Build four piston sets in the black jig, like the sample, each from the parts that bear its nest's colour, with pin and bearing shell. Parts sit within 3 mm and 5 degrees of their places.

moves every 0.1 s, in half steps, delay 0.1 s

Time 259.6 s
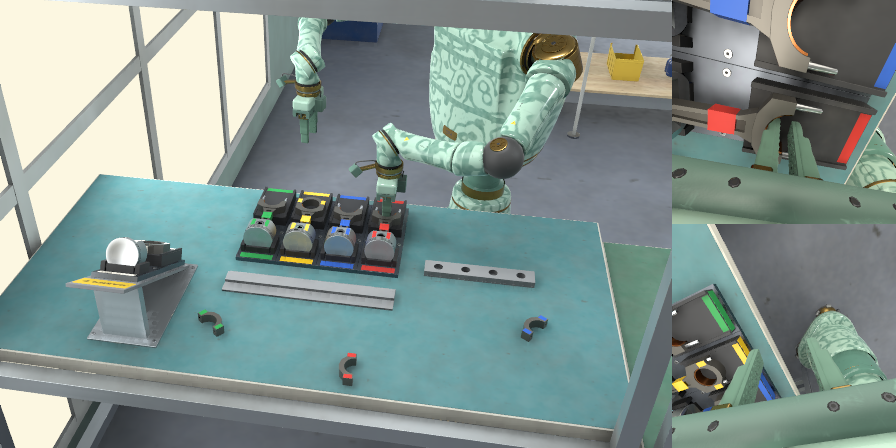C535 R485751716500600500533500594051e494686787 L537779658501600500516500599011e595711618

L502484509
L503474508
L504466505
L501462502
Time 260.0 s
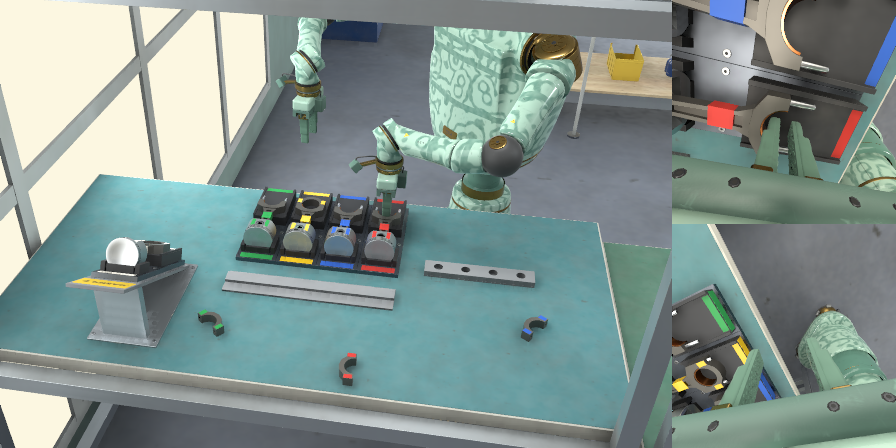C535 R485751716500600500533500594051e494686787 L537776659501600499516500599011e595709618

L500468500
L500478500
L501490502
L501496502
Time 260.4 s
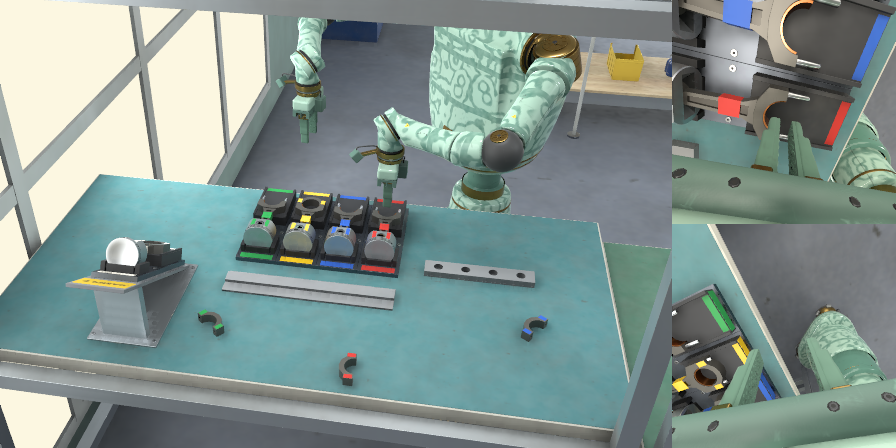C535 R485751716500600500533500594051e494686787 L537769659501600499516500599011e594705616

hold
hold
L508494491498502501540
L518488478498504501540
L533480458500508500540
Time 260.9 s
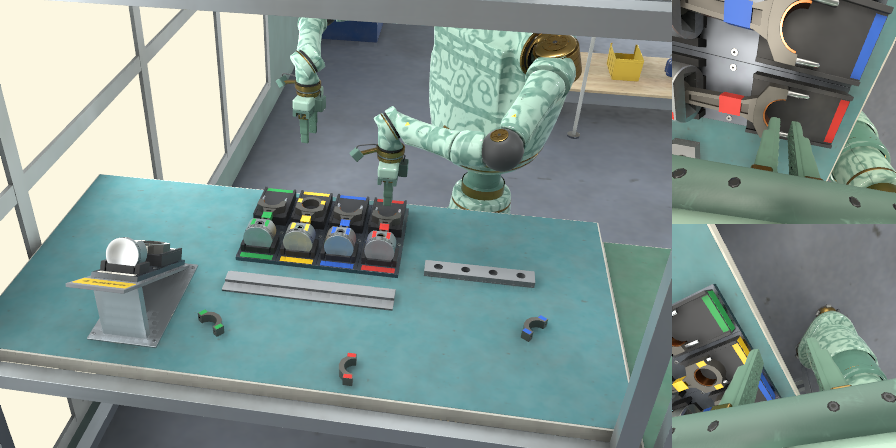C535 R485751716500600500533500594051e494686787 L537769659501600499516500599011e595704616

L547472443502512499538
L558472429502514499500
L565480418500514500500
L569492416499516498500
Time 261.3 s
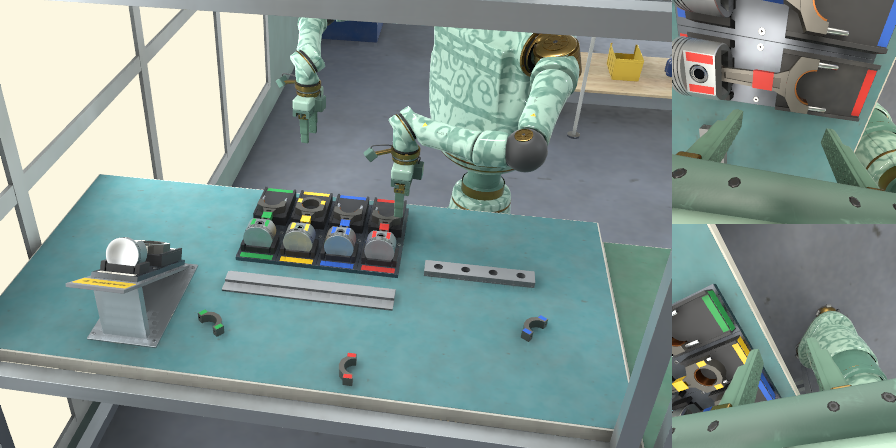C535 R485751716500600500533500594051e494686787 L547763647500600500524500597090e607700608

L570502414499516498500
L569506413500516500500
L569510416500516500500
L567510414499516498500
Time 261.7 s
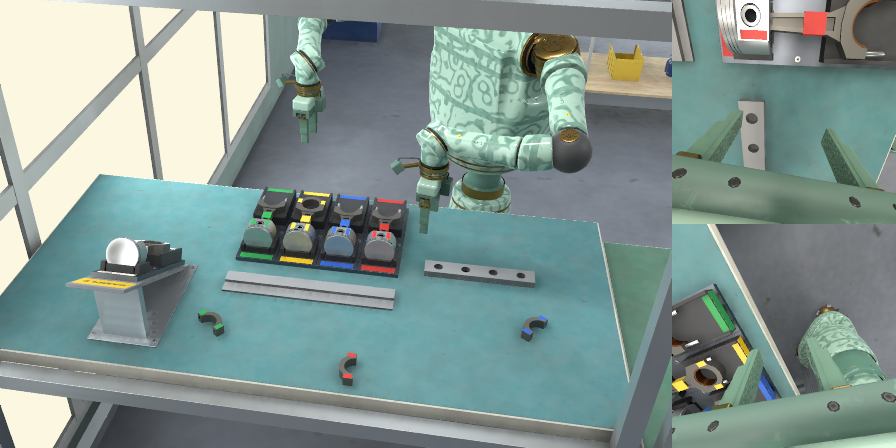C535 R485751716500600500533500594051e494686787 L560763630500600499534501594090e629697602

L569512413499518498500
L567512414500518500500
L567514414500516500500
L567516414500516500500
